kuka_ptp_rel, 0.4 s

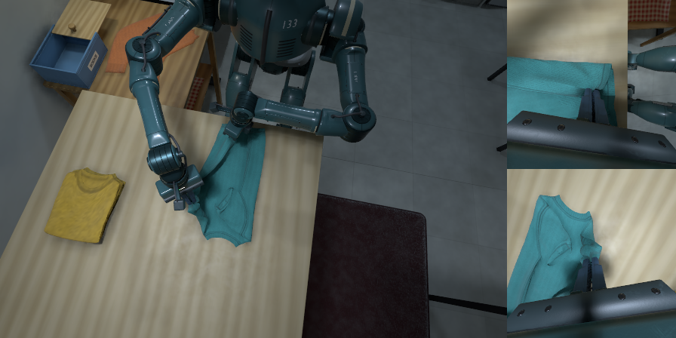R joints 98 13 -100 50 -76 74 -10, 647 -82 106, 19 18 -97, 71 -70 0, 4. L joints 90 18 -92 107 -88 75 -14, 370 -37 47, -4 -22 -98, -98 20 -1, 2. Torso joints 259. Base. Camera 774 118 884, -33 -6 -94, -28 96 4

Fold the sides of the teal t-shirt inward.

R: PTP_REL {A1 0.06, A2 0.72, A3 -0.07, A4 1.80, A5 -0.21, A6 -0.33, A7 0.50}
R: GRIP(0.0)
L: PTP_REL {A1 1.36, A2 -3.56, A3 1.26, A4 -0.43, A5 0.05, A6 0.16, A7 8.40}
L: GRIP(2.8)
